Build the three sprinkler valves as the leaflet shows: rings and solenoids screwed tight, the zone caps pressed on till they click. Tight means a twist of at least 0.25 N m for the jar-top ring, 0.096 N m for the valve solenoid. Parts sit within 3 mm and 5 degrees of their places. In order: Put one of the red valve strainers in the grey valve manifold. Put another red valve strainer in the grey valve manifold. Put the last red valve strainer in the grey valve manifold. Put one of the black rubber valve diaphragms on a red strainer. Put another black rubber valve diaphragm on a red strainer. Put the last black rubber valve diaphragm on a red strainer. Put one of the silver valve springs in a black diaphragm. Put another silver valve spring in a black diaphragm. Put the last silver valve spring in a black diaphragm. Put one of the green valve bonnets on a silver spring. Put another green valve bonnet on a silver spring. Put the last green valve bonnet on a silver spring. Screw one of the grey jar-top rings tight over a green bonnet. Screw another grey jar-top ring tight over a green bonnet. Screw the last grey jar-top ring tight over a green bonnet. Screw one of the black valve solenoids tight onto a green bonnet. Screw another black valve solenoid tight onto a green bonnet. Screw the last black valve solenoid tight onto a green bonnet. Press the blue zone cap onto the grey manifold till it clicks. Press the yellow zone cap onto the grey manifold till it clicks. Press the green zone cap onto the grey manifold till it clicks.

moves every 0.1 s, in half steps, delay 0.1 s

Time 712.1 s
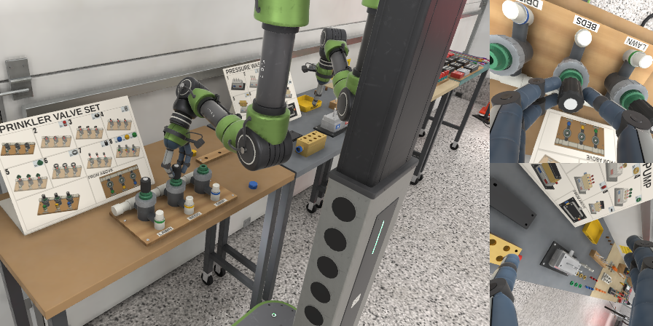C530 R582634644492571570492429570126t500425646i512574647m488574647e594610536 L465667515500600500451500413027t500522646i512479646m488479646e521610458

Lt500491497i500507498m500507498
Li500505499m500505499
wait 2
L503498499500502500500
L503500499500514500500
L503500499500528500500
L501500498500550500500
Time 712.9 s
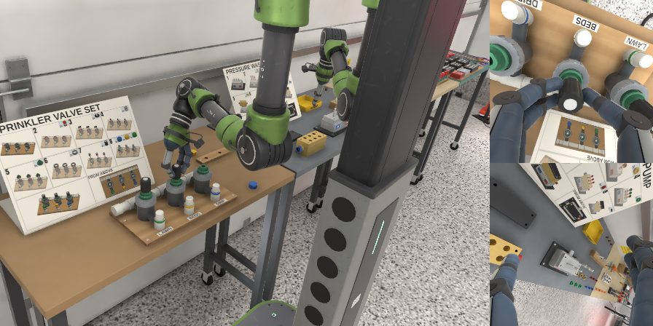C530 R582634644492571570492429570126t500425646i512574647m488574647e594610536 L465667514500600500450500414021t500520645i512482646m488482646e521610458

L501500498502570501500
L503500499502590501500
L503500499500602500500
L504500498500610500500
L504500498500614500500
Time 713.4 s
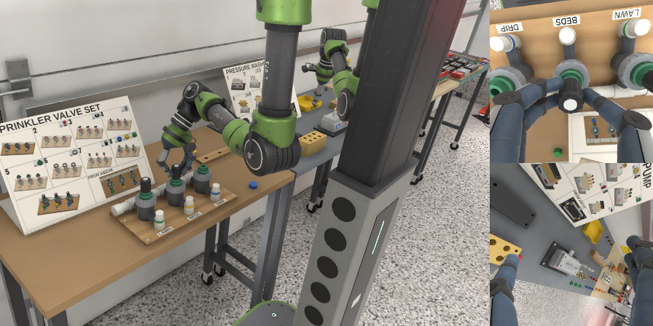C530 R582634644492571570492429570126t500425646i512574647m488574647e594610536 L465667515501600500415501447021t500520645i512482645m488482646e526609451

L504500498502616501500
L504500498502614501500
L504500498503604502500
L502500497502592504500
L502500497502572504500
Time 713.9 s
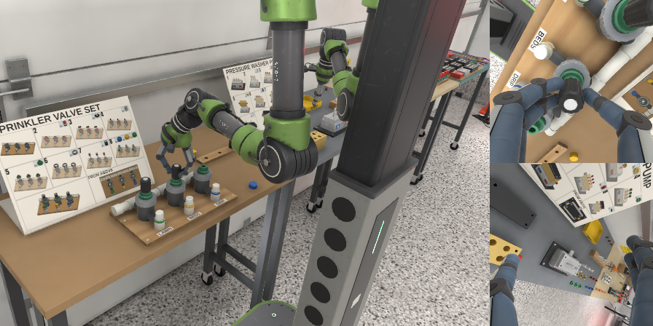C530 R582634644492571570492429570126t500425646i512574647m488574647e594610536 L465667515501600499403502524021t500521645i512482645m488482646e534607442

L502500497502554501500
L502500497502532501500
hold
L502500497500506500500
hold
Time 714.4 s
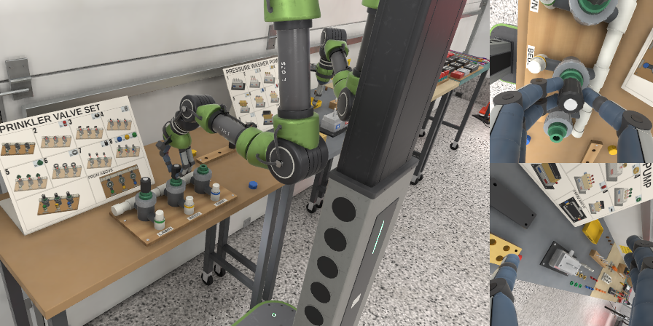C530 R582634644492571570492429571126t500425646i512574647m488574647e594610536 L465667515500600500418500557021t500520645i512482645m488482646e538606441

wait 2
Lt500496499i500501500m500501500
Lt500501500i500501500m500501500
Lt500502500i500498500m500498500
Lt500503500i500497500m500497500
Lt500503500i500495500m500496500
Lt500507500i500491500m500491500
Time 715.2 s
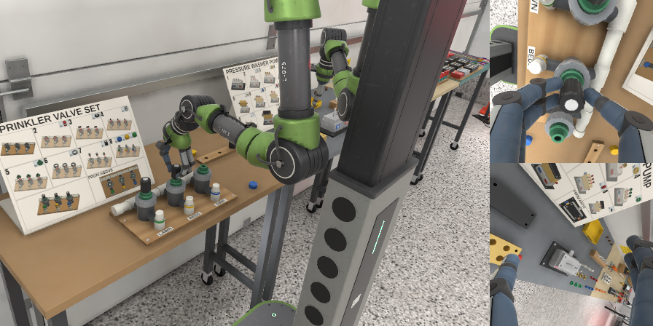C530 R582634644492571570492429570126t500425646i512574647m488574647e594610536 L465667515500600500418500558026t500523645i512481646m488481646e538606441

L501498498t500507500
Li500494501m500493501
hold
Lt500500501i500498501
L501498498500492500500
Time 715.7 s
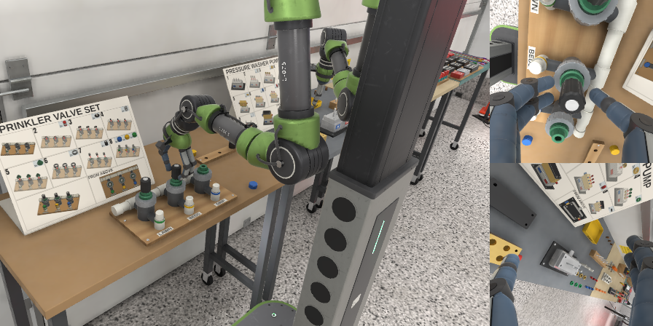C530 R582634644492571570492429570126t500425646i512574647m488574647e594610536 L465667514500600500418500558043t500531645i512471647m488471647e538605441

L501498498500476500500
L501498498500450500500
L501500498500420500500
L500500500500394500500
L497498501500376500500
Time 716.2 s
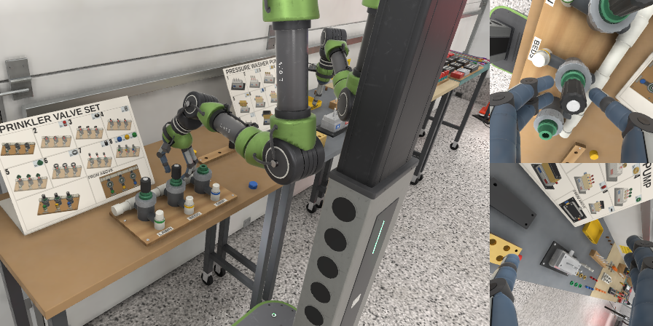C530 R582634644492571570492429570126t500425646i512574647m488574647e594610536 L466667514501600500405501530043t500530646i512471647m488471647e536606441

L497498501499364502500
L497498501499360502500
L498498499498366503500
L500498500499380502500
L500498500497402501500
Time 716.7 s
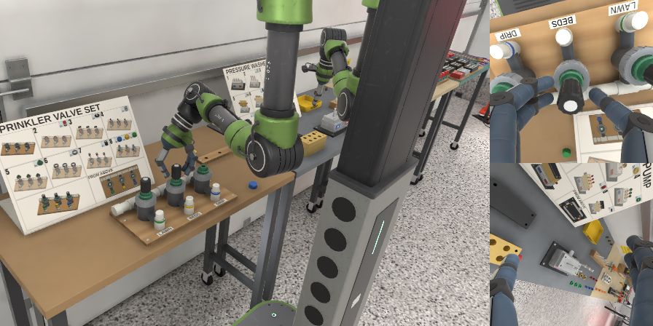C530 R582634644492571570492429570126t500425646i512574647m488574647e594610536 L465667514500600501419501442043t500530646i512471647m488471647e526609450

L501498498498426499500
L501498498498450499500
hold
hold
hold
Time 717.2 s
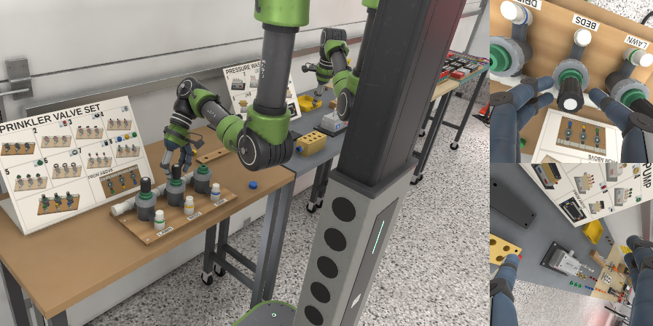C530 R582634644492571570492429570126t500425646i512574647m488574647e594610536 L465667515500600500450500413043t500530646i512471647m488471647e522610457

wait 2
Lt500491500i500509500m500509500
L501500498t500498499i500502499m500502499
Lt500494498i500505499m500505499
Lt500494500i500505500m500505500
Lt500496500i500504500m500504500
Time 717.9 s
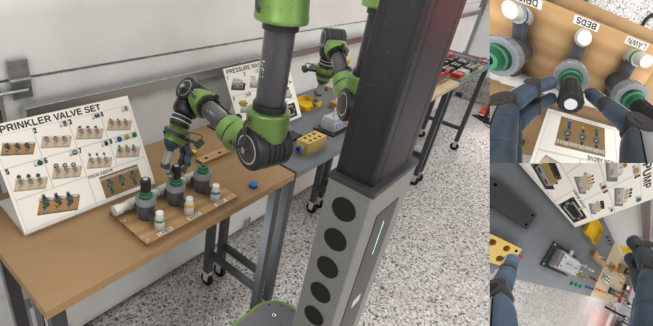C530 R582634644492571570492430571126t500425646i512574647m488574647e594610536 L465667515500600500451500413034t500526645i512475646m488475646e521610458

Lt500497501i500504501m500504501
Lt500499500i500500501m500500501
Lt500497499i500502499m500502499
Lt500494498i500504498m500504498
Lt500492497i500505498m500505498
Lt500494498i500503499m500503499
Lt500493498i500504499m500504499
hold
Li500505499
L503498499500506500500t500493498m500505499
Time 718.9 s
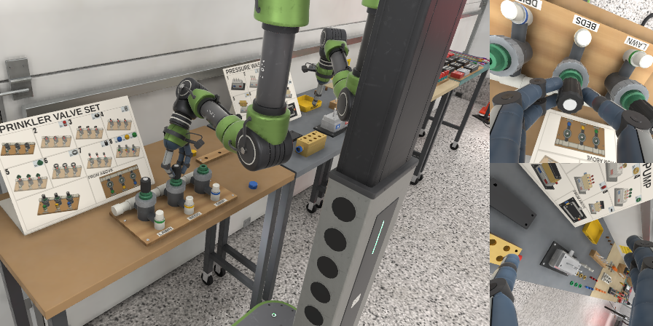C530 R582634644492571570492429570126t500425646i512574647m488574647e594610536 L465667514500600500451500413022t500520645i512481646m488481646e521610458

L503498499500518500500
L503498499500538500500
L503498499500560500500m500504499
L503498499500580500500
L503498499500596500500
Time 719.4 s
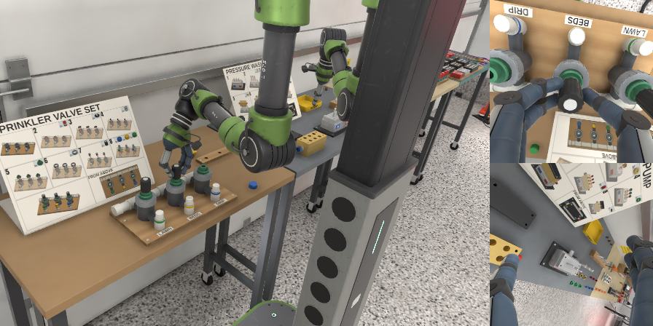C530 R582634644492571570492429570126t500425646i512574647m488574647e594610536 L465667514501600500428500430021t500520645i512482646m488482646e524609454

L503498499502608501500
L502498497502614501500
L502498497502616501500
L502498497502616501500
L502498497501610503500
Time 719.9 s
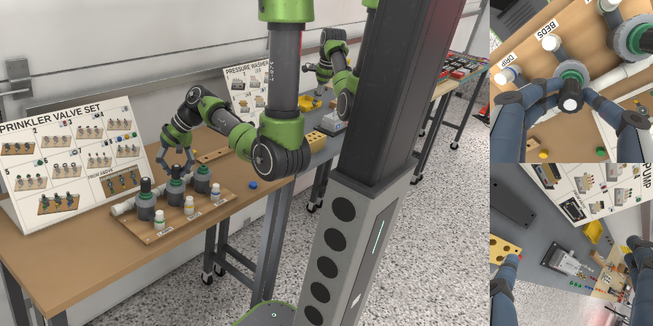C530 R582634644492571570492429570126t500425646i512574647m488574647e594610536 L465667515501600500400501493021t500520645i512482646m488482646e530608446

L502498497501600503500
L502498497502582504500
L502498497502564501500
L502498497502542501500
L502498497502524501500
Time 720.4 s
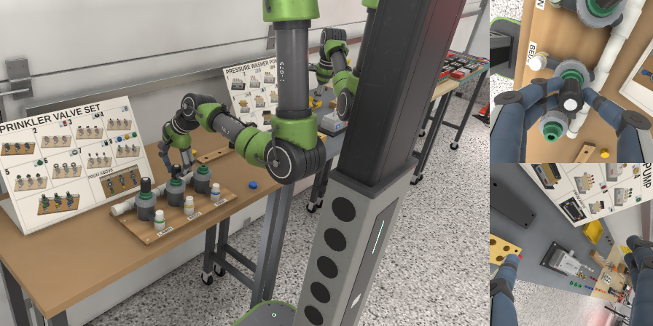C530 R582634644492571570492429570126t500425646i512574647m488574647e594610536 L465667515500600499414501552021t500520645i512482646m488482646e537606441

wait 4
Lt500494498i500502499m500503499
Lt500498500i500501500m500501500
Lt500501500i500499500m500499500
Lt500502500i500498500m500498500
L502498497t500503500i500496500m500496500
